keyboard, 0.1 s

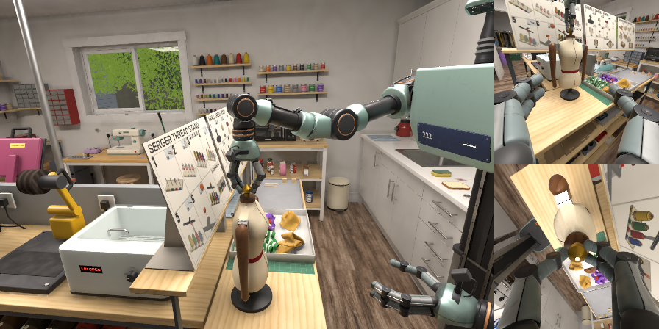R -11 295 727, 3 100 1, -89 2 46, 21, tips 0 -20 146, 12 18 146, -12 19 146. L 295 420 485, -72 0 69, 69 0 72, 99, tips 0 59 146, 12 -58 147, -12 -58 147. Base. Camera 692, -1 29 96, 100 4 0

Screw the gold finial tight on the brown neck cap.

R> e11 x15
